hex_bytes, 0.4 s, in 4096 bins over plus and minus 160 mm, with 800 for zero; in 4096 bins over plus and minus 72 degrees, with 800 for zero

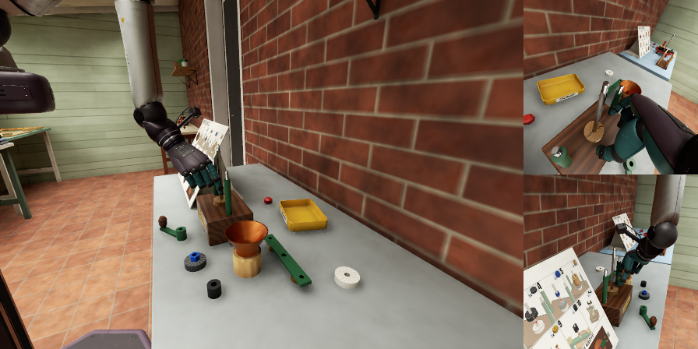R -137 219 586, 28 93 25, 66 0 -75, 42, tips 15 8 124, 16 86 126, 6 44 74, -10 41 65, -21 39 59. Base. Camera 348, 0 31 95, 100 2 0

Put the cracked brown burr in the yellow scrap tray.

8438098A180080080090F800800800800800800800800800800800800800800800800800800
